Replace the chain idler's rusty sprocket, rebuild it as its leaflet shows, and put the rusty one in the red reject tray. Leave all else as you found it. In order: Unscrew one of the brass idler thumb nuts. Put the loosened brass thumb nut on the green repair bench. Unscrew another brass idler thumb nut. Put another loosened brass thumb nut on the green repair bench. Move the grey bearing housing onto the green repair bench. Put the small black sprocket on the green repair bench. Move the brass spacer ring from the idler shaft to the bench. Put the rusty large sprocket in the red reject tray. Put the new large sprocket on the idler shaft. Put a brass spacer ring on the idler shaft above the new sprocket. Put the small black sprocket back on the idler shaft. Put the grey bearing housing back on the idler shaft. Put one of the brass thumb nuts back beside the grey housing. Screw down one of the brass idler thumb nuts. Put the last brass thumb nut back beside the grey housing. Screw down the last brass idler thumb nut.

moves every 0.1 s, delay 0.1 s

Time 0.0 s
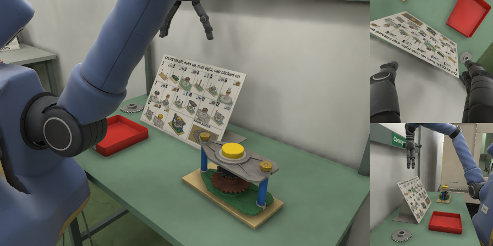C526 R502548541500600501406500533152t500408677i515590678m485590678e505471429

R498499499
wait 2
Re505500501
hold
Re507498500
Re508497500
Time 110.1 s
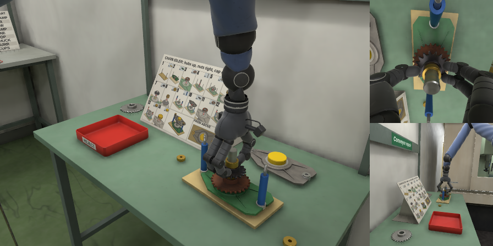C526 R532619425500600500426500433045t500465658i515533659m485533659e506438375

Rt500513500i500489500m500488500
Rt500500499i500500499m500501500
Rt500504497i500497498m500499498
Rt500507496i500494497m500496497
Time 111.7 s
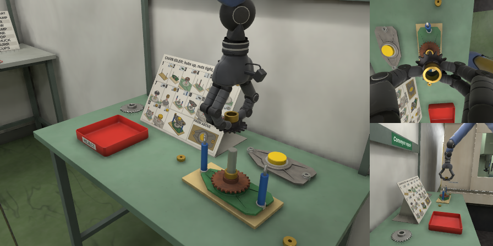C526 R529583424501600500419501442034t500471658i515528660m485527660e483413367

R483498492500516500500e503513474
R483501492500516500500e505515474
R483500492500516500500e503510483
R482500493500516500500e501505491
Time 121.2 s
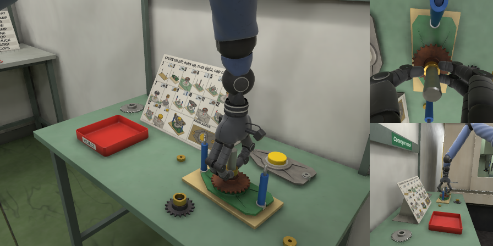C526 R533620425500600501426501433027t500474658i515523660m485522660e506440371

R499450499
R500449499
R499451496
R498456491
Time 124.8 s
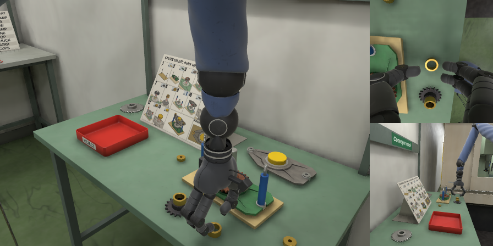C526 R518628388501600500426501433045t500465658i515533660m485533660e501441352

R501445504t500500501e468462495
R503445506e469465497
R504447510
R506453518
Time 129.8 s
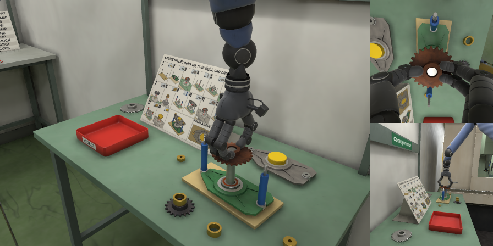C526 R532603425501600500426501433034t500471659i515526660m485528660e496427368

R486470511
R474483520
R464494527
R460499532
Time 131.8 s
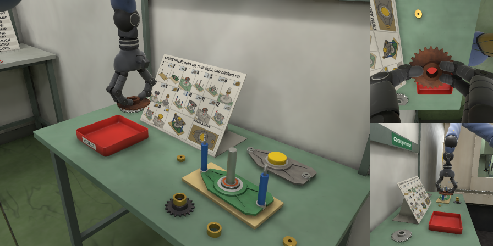C526 R456594489501600500426501433033t500471659i515526660m485528660e503434424

R461499532e482498548
R461499531e486505544
R466499526e497515532
R475499518
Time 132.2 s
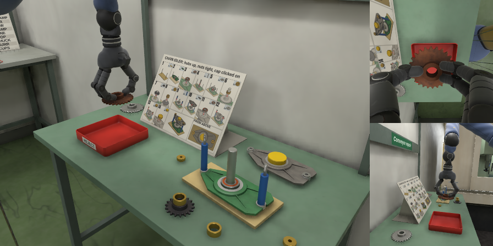C526 R440595503501600500426501433033t500471659i515526660m485528660e495434447

R486498509
R493497503501500501500
hold
hold
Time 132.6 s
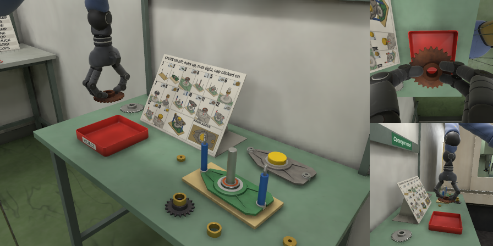C526 R432596508500600500426500433033t500471659i515526660m485528660e492436455

hold
R499497500
hold
R499500499e503506497
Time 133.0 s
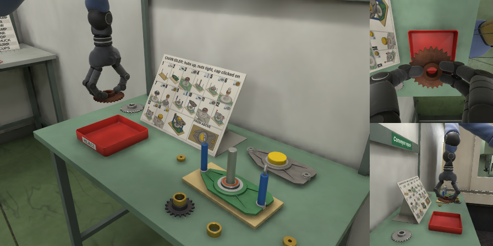C526 R432596508500600500426500433033t500471659i515526660m485528660e493436455

R499507499e503513497
R499514499e503520497
R499520499e503524499
R499524499e503526502
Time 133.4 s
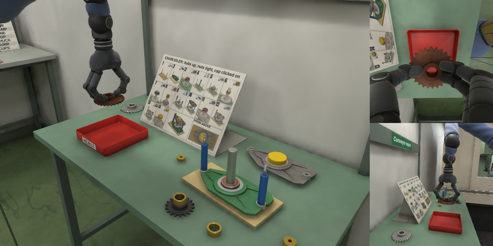C526 R432600508500600500426500433033t500471659i515526660m485528660e493441455

R499522499e503525501
R499518499e503523498
R499516499e503521497
R499515499e502521497
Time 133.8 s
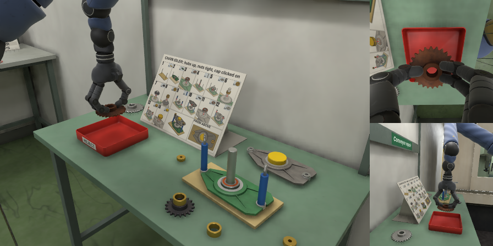C526 R433611508500600500426500433033t500471659i515526660m485528660e493451456

R499517499e502523498
R499518499e503524498
R499518499e503523498
R499514499e502520496
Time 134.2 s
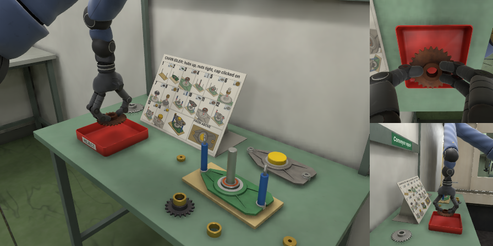C526 R433620508500600500426500433033t500471659i515526660m485528660e493460455

R499508499e502515494
Re502509496
hold
Ri500492497m500488494
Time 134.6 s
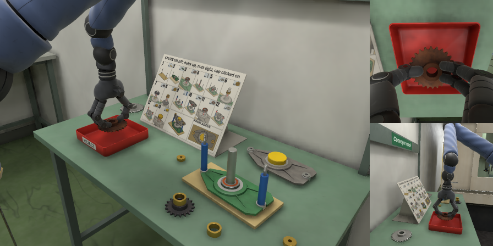C526 R433625508500600500426500433033t500471659i515526660m485528660e493465454

hold
hold
R499505499
R498513498
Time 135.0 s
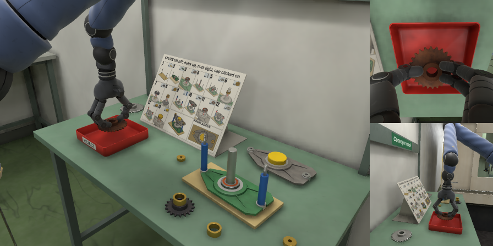C526 R433625508500600500426500433033t500471659i515526660m485528660e493465454

R499520499
R499522500
R499519499
R499512498
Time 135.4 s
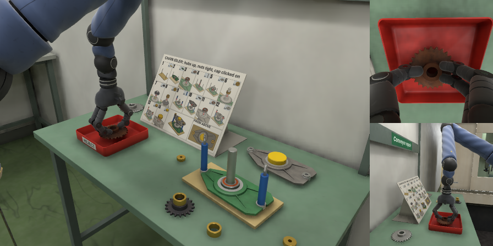C526 R433634508500600500426500433033t500471659i515526660m485528660e493471461

R499505498
hold
hold
R499502499t500506498i500496499m500494498
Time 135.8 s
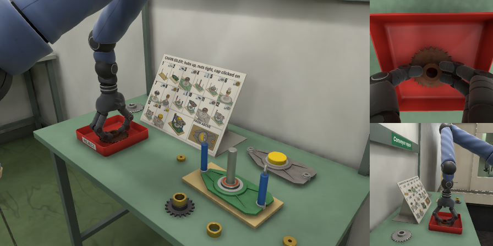C526 R433637508500600500426500433034t500471658i515526660m485528660e493473463

Rt500500501i500500501m500499500
Rt500499500i500502500m500501500
R499499499t500497500i500503500m500503500
R499490499t500496500i500505500m500504500
R498478499t500495500i500507500m500505500
R497466498t500497500
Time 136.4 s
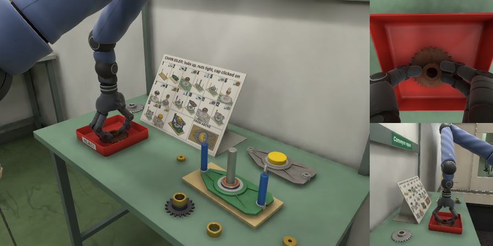C526 R433636508500600500426500433040t500467658i515528660m485531660e494472462

R497460500t500499500m500501500
R499463511e507496480
R502472524e508506492
R504485538e497504511
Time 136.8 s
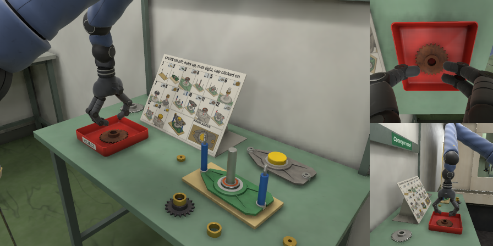C526 R432621510500600501426501432047t500465658i515534660m485534660e494466452

R503494547e489504525
R502498552e495516528
R503498553e496518528
R505498553e488511530
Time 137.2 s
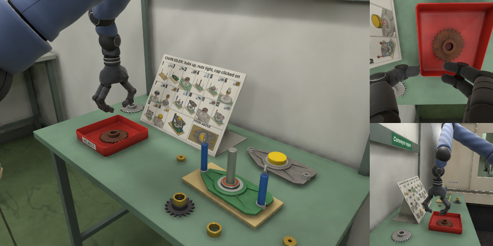C526 R434617529500600500426500432046t500465658i515534660m485534660e492468461

R504498554e484508531
R504499554e492519529
R505499553e492521529
R506500552e485514530
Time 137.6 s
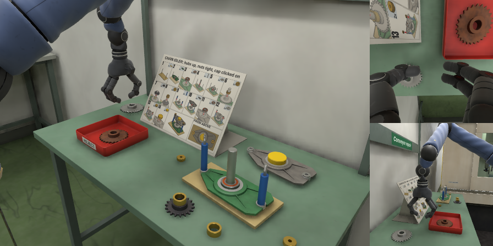C526 R436617553500600499426500433046t500465658i515534660m485534660e486473474

R504500552e479510531
R503504544
R503509533
R502514519
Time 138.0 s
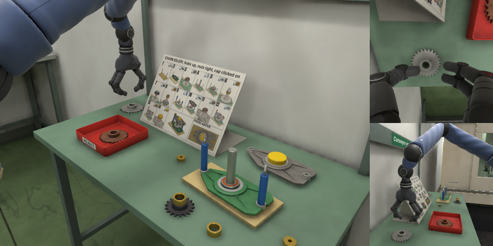C526 R439619575500600499426499433046t500465658i515534660m485534660e478478487

R501516506
R500511500
R499502499
hold
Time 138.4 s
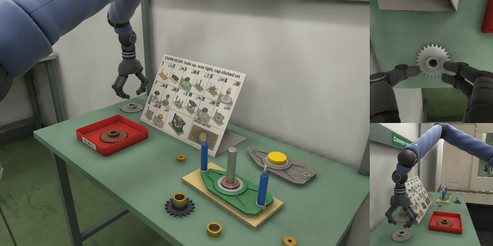C526 R440625581500600500426500433046t500465658i515534660m485534660e475482492

hold
hold
R497506499
R494515498
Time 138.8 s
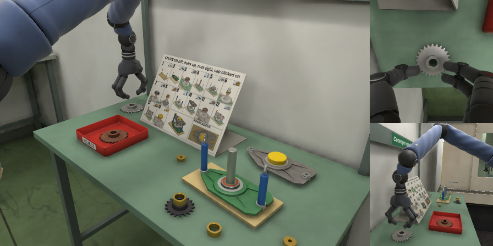C526 R439625581500600500426500433046t500465658i515534660m485534660e475482492

R495522498
R498524499
R499522499
R499517498
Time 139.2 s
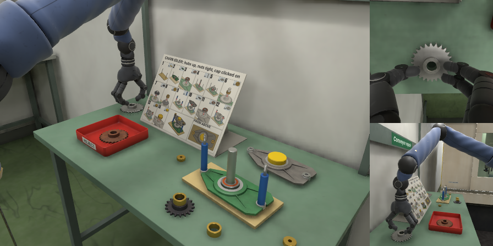C526 R438634580500600500426500433046t500465658i515534660m485534660e475486495

R499508499
hold
R499501499i500500501m500501501
hold
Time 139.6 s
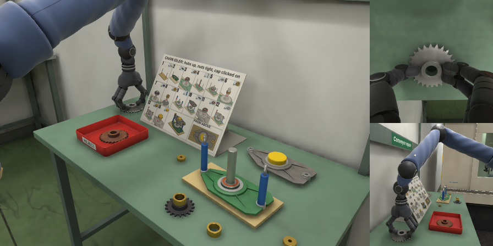C526 R438638580500600500426500433046t500465658i515533659m485533659e475489496

Rt500503500i500497501m500497501
Rt500511500i500489501m500489501
Ri500489501m500489501
Rt500500501i500489501m500489501
R499501499500500500500t500501499i500499500m500502500
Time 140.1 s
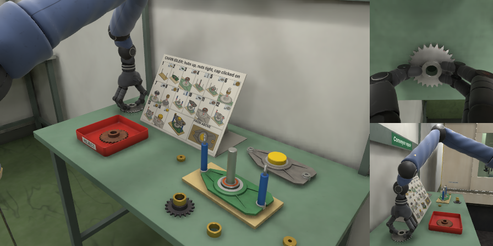C526 R438638580500600500426500433034t500470659i515528660m485526660e475489496

Rt500506497i500497498m500499498
Rt500512494i500494496m500497496
R500500499t500512495i500492497m500494497
R499491498t500512496i500489497m500492497
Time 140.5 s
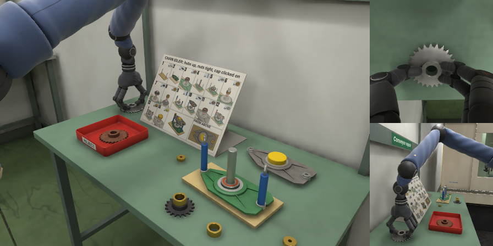C526 R438639580500600500426500433034t500470658i515528659m485525659e475489496

R500480498e503495495
R502465495i500489496e506486487
R504452490e507479481
R507448484
